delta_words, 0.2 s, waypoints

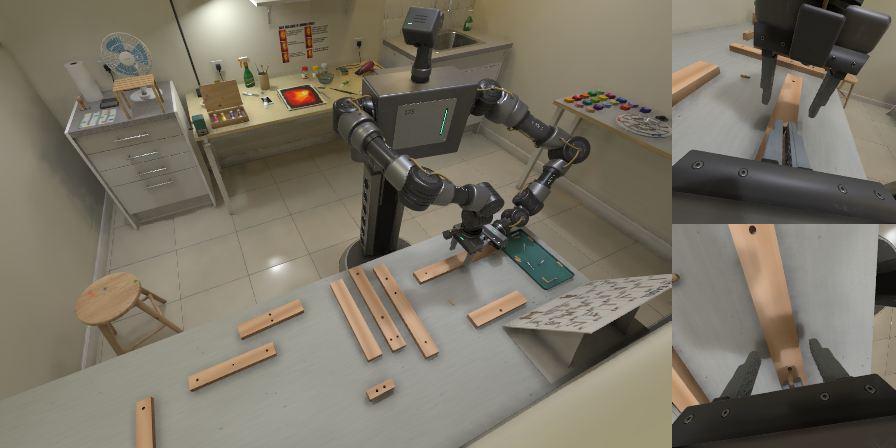R 448 920 704, 0 100 0, -39 0 92, 68. L 502 923 728, -81 38 -45, -48 0 88, 6. Base. Camera 975, -1 73 69, 100 2 0

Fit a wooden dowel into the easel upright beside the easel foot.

R right 0 L down 1 away 1 tipaway 0 close 6 B500500500
